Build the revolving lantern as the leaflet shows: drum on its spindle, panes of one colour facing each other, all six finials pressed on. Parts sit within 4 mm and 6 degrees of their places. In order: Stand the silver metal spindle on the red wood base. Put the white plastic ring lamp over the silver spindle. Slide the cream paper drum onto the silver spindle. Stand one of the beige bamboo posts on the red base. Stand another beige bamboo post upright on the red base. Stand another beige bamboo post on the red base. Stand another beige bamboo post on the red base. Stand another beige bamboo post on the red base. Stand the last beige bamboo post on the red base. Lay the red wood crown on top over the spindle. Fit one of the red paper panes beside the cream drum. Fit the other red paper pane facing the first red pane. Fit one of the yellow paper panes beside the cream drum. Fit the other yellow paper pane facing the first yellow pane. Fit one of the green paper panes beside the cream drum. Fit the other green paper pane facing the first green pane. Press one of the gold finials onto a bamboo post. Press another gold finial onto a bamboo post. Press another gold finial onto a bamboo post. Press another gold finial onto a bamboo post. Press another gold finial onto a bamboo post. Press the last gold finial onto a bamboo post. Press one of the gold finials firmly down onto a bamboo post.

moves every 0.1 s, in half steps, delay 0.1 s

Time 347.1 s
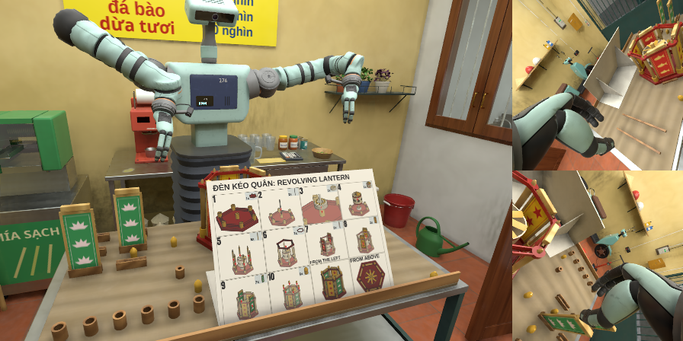C519 R434559441474596487533496406033t512516605i518562605m503562606e371481476 L578541508500600500512500599029t512481604i517440606m503440605e581498604

R433504457495500511500
R444518466497500510500
R461532476497500507500
R480544489
R494548499
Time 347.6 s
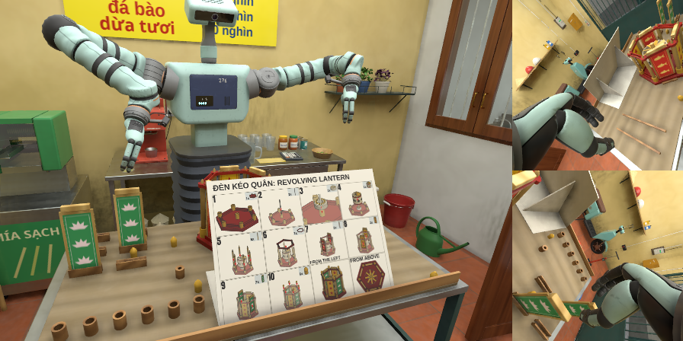C519 R419567431466593484534496406033t512516605i518562605m503562606e365485477 L577541508500600500512500599029t512481604i517440606m503440605e581498604

R501540502498500501500
R501528502
R498512501
hold
hold
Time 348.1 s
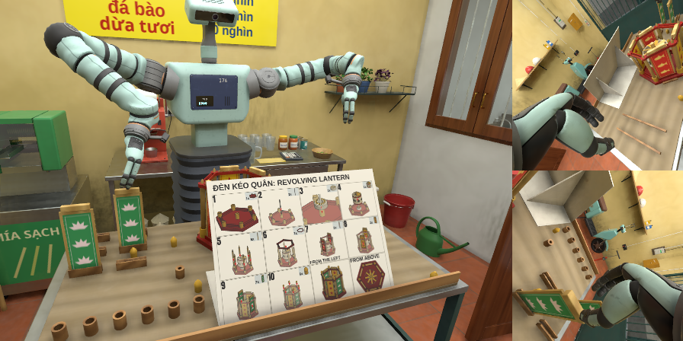C519 R419574431466593484534496406033t512516605i518562605m503562606e368489474 L578541508500600500512500599029t512481604i517440606m503440605e581498604

hold
hold
hold
R501498502
hold
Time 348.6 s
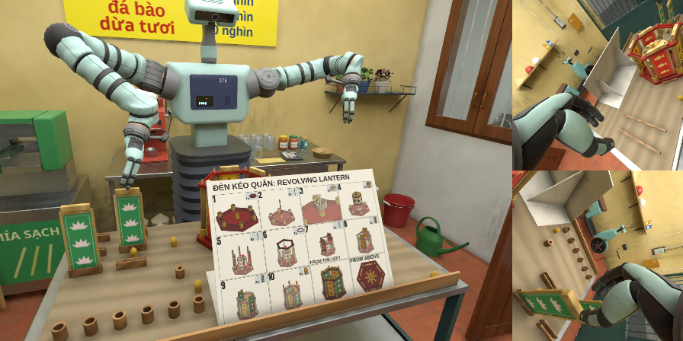C519 R420574431466593484534496406033t512516605i518562605m503562606e368489474 L578541508500600500512500599029t512481604i517440606m503440605e581498604

hold
Rt500499500i500501500
R496498505m500501500
R496502508500502500500
R496506508
R496506505
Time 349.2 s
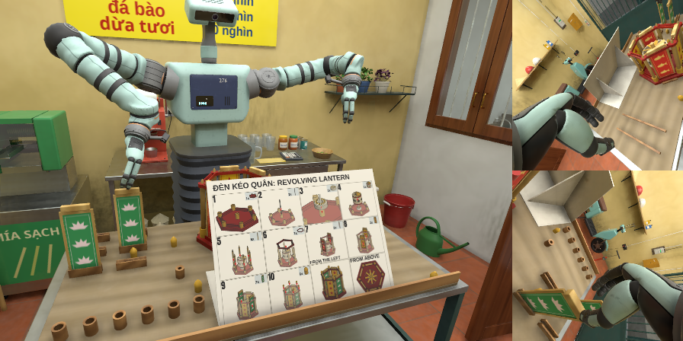C519 R419575432466593484533496406035t512516605i518563605m503563606e368489474 L578541509500600500512500599029t512481604i517440606m503440605e581498604

R496506505
R496508505m500499500
R495508503
R497508502
R498508504t500501500i500499500e509498496
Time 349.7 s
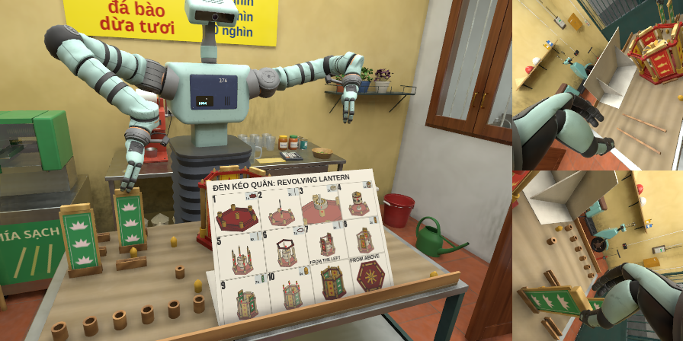C519 R419577433466593484533496406035t512516605i518563605m503563606e368491473 L578541508500600500512500599029t512481604i517440606m503440605e581498604

R500506503
R498506501e515492494
R498504501
hold
hold
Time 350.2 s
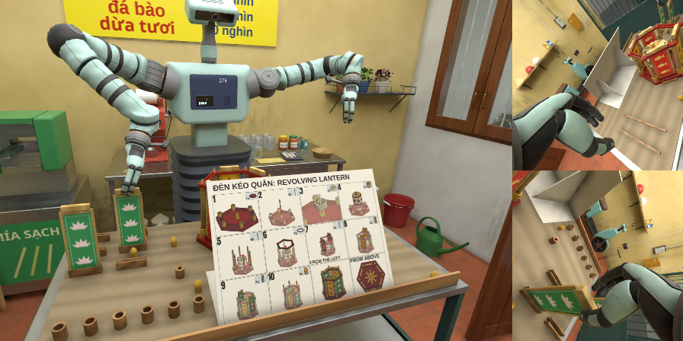C519 R419579433466593484533496406033t512516605i518562605m503562606e371489472 L578541508500600500512500599029t512481604i517440606m503440605e581498604

hold
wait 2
Rt500505500i500495500m500495500
hold
Rt500505500i500495500m500494500
Rt500505500i500495500m500494500
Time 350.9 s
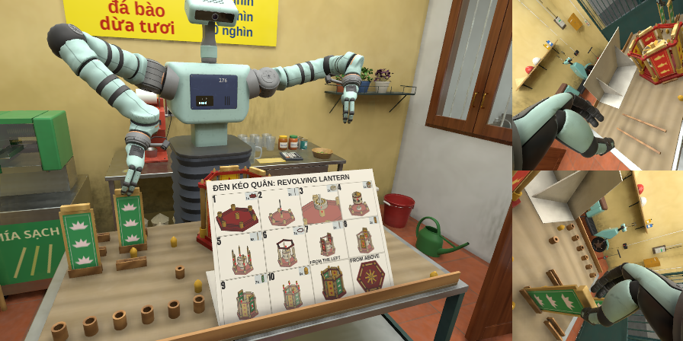C519 R419579433466593484533496406024t513521605i518557605m503558606e371489472 L578541508500600500512500599029t512481604i517440606m503440605e581498604

Rt500504500i500495500m500494500
Rt500504500i500494500m500494500
Rt500504500i500494500m500494500
Rt500505500i500494500m500494500
Rt500505500i500494500m500494500
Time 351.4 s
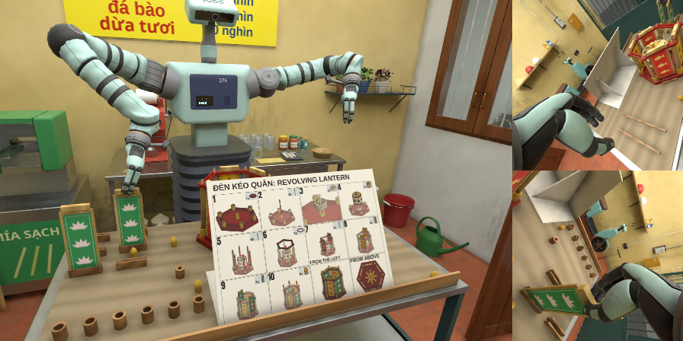C519 R419579433466593484533496406010t513526605i518549606m503549606e371489472 L578541508500600500512500599029t512481604i517440606m503440605e581498604

Rt500500499i500494500m500499500
Rt500505499i500497499m500498499
Rt501510497i500496498m500497498
Rt501514496i499495497m500496498
Ri499494497
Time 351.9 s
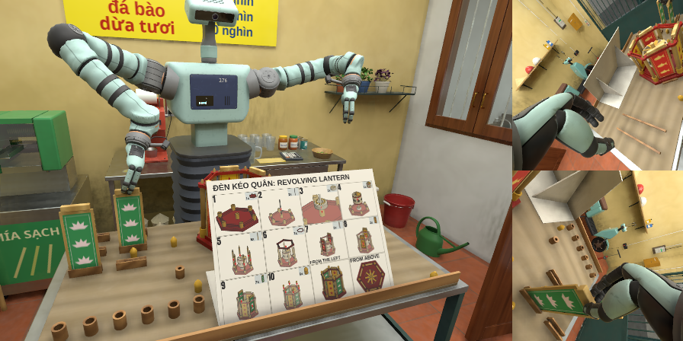C519 R419579433466593484533496406008t513527605i518548606m503548606e371489472 L578541508500600500512500599029t512481604i517440606m503440605e581498604

Rt501513496i499492497m500495498
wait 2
R497488502
R498480504
R498470504
R497462502
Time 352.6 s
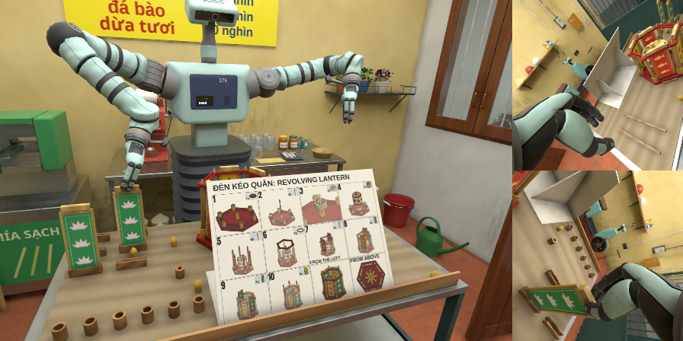C519 R419576433466593484533496406007t513527605i517547605m503547606e369487474 L578541508500600500512500599029t512481604i517440606m503440605e581498604

R498452501
R500442500
R510432503500496500500
R519428506500492500500
R526428509501490502500
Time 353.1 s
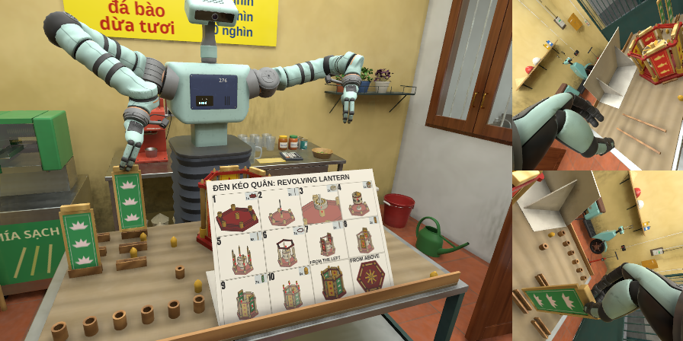C519 R421560433467593483536496407007t513527605i517547605m503547606e365480479 L578541508500600500512500599029t512481604i517440606m503440605e581498604

R530432511501488502500e506466518
R535432512500488500500
R537432511500488500500
R534432510502486499500
R529434509502486499500
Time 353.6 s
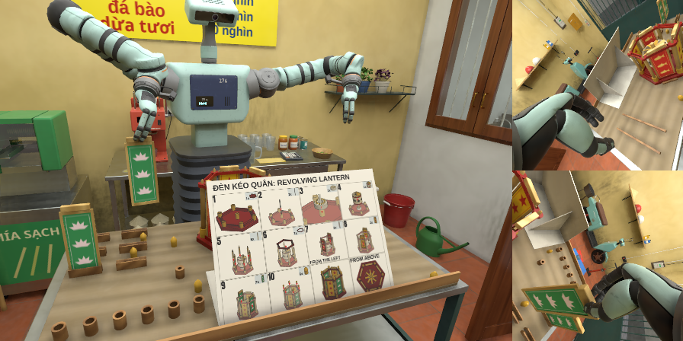C519 R432539436469593480548497412007t513527605i517547605m503547606e367472484 L578541508500600500512500599029t512481604i517440606m503440605e581498604

R529436509500488500500
R531436510500486500500
R537440508500486500500
R544450510500484500500
R554468511500482500500
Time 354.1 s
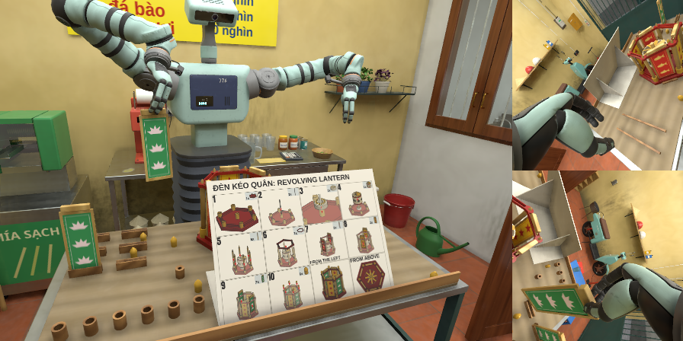C519 R441525438471593476559497419007t513527605i517547605m503547606e370466486 L578541509500600500512500599029t512481604i517440606m503440605e581498604

R562484512500480500500
R566494514500478500500
R569498515499478498500
R569498515499478498500
R569496517500476497500e547492486
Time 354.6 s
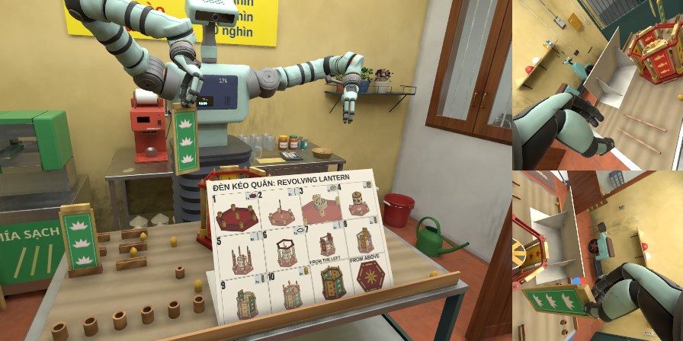C519 R461523442476593470574498433007t513527605i517547605m503547606e383464482 L578541508500600500512500599029t512481604i517440606m503440605e581498604

R570496519500476497500
R570496519499478498500
R569498517500478500500
R566498514500476500500
R565500513499476498500
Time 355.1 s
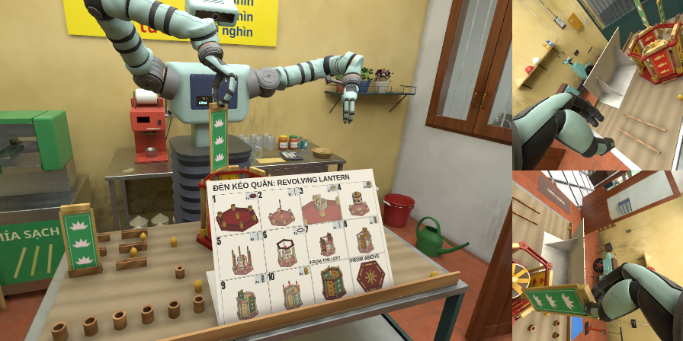C519 R481523447483593466587498451007t513527605i517547605m503547606e397463479 L578541509500600500512500599029t512481604i517440606m503440605e581498604

R566498514500478497500
R569496515500478497500
R569496515499478498500
R559498514499480498500
R548502512499482498500
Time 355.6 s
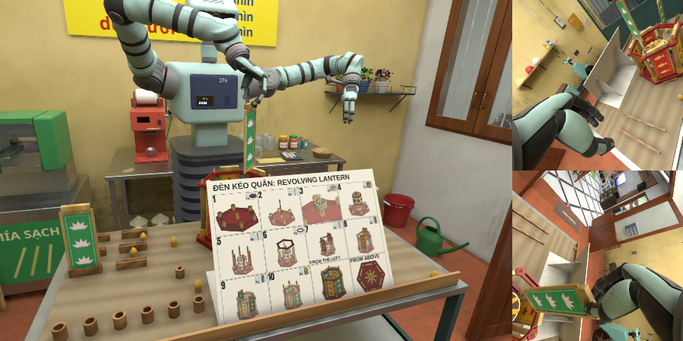C519 R503523451491593464596498471007t513527605i517547605m503547606e411466477 L578541509500600500512500599029t512481604i517440606m503440605e581498604

R536510509499484498500t500512496m501495498
R522520504500486497500
R514518500500490497500
R510514500499494498500
hold
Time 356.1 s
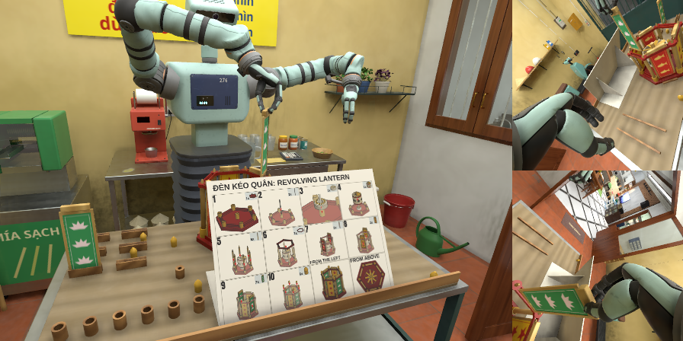C519 R509528452495593463598497480007t512528604i517547605m503547606e416471475 L578541508500600500512500599029t512481604i517440606m503440605e581498604

hold
R497498502
R497498502
hold
R496498501500498500500
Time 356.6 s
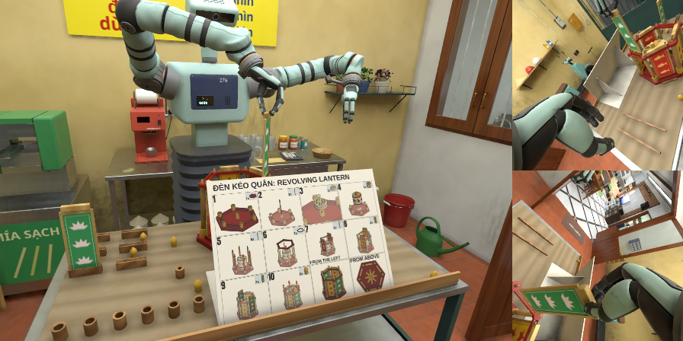C519 R509528452496593463598497481007t512528604i517547605m503547606e416471475 L578541509500600500512500599029t512481604i517440606m503440605e581498604

R497500500
R497502500
R497506500
R498506501498498501500
R498504501497498500500
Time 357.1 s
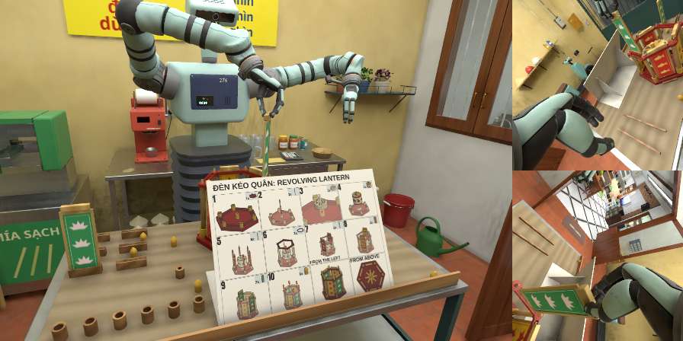C519 R510530451496592462598497482007t512528604i517547605m503547606e417472475 L578541508500600500512500599029t512481604i517440606m503440605e581498604

R499504498
R499504498500498500500
R500502500
R500500500
hold
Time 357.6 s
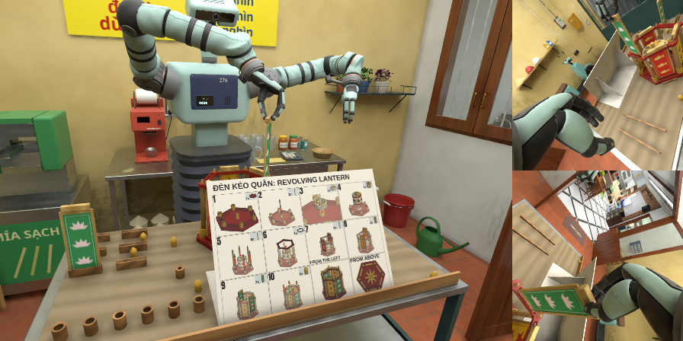C519 R510532451496592462599497483007t512528604i517547605m503547606e417473474 L578541508500600500512500599029t512481604i517440606m503440605e581498604

R497498502
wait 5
R494496502
hold
hold
R497498502
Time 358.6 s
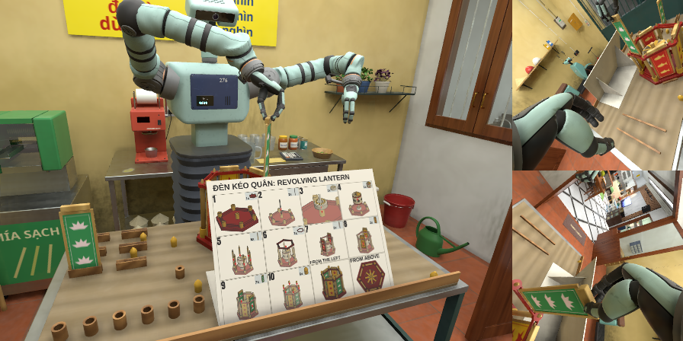C519 R510532451496592462599497483007t512528604i517547605m503547606e417473474 L578541509500600500512500599029t512481604i517440606m503440605e581498604

hold
R497498502497500500500
hold
R497498500
hold
R498498501497500500500
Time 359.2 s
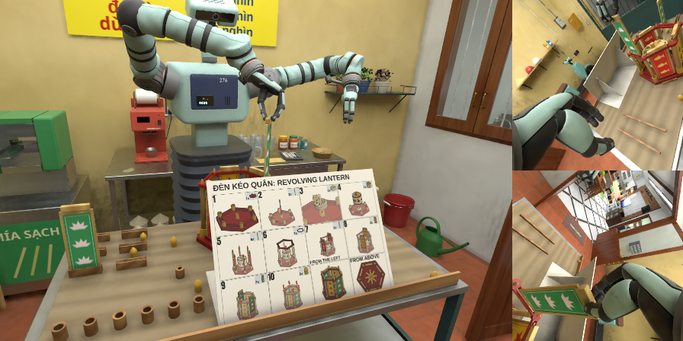C519 R510532451496592461599497483007t512528604i517547605m503547606e417473474 L578541509500600500512500599029t512481604i517440606m503440605e581498604

hold
R497500502
R496502501
R496506501
R497508502
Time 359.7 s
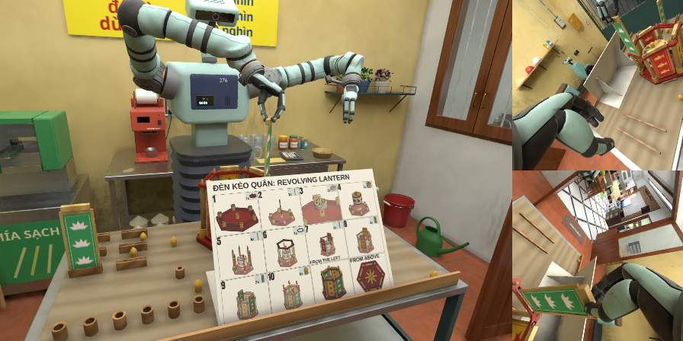C519 R510533451496591459599496483007t512528604i517547605m503547606e418473474 L578541509500600500512500599029t512481604i517440606m503440605e581498604

R497508502
R497508502
R497508502
R496508501
R496510501
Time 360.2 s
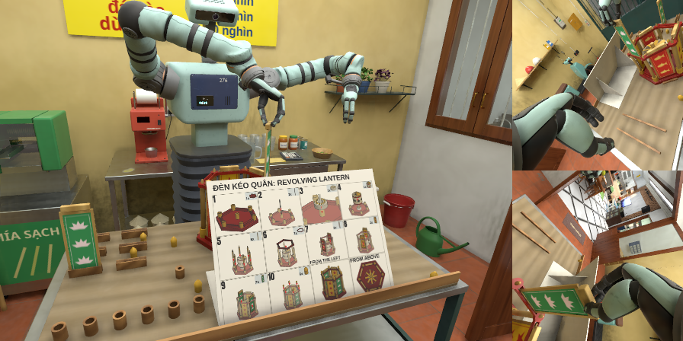C519 R510537451496591459599496483007t512528604i517547605m503547606e418474473 L578541509500600500512500599029t512481604i517440606m503440605e581498604

R497510502
R497508502
R496506501
R496508501
R498508501
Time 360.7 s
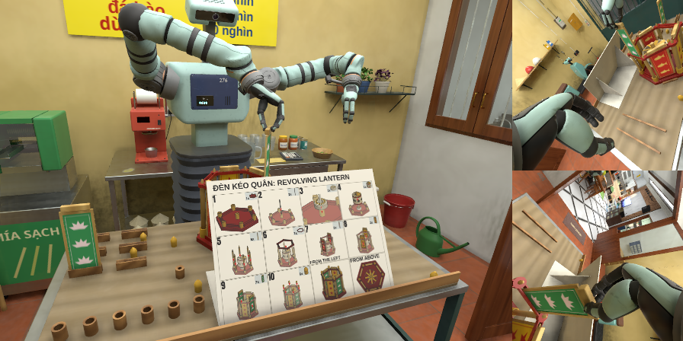C519 R510540451496591459599496483007t512528604i517547605m503547606e419476473 L578541509500600500512500599029t512481604i517440606m503440605e581498604

R498508501
R497508502
R497508502
R496508501
R496508501t502512496
